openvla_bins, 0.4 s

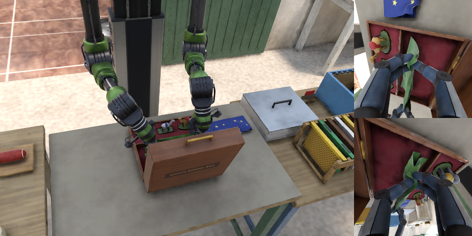R -99 98 1144, 13 44 89, -71 -58 40, 0, tips 0 -5 142, 12 7 144, -12 6 144. L 75 65 1195, -16 52 84, 35 82 -44, 0, tips 0 4 142, 12 -7 145, -12 -7 144. Base. Camera 985, 9 -70 -71

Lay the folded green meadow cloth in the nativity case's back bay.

131 140 126 127 129 131 0 128 128 128 128 128 128 128 128 128 131 141 127 125 128 128 0 128 128 128 128 128 128 128 128 128 128 128 128
